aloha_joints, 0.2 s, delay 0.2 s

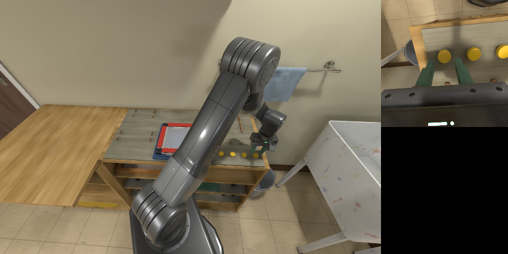R joints 68 51 81 0 48 -43, 204 -521 831, 0 0 -100, 43 90 0, 39. Torso joints 443. Base. Camera -95 -33 1486, 65 -25 -72, -37 -93 0
[1.181, 0.887, 1.421, 0.004, 0.832, -0.743, 0.35, 0.443, 0.000, 0.000, 0.000]

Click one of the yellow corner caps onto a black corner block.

[1.182, 0.915, 1.424, 0.004, 0.801, -0.745, 0.00, 0.443, 0.000, 0.000, 0.000]
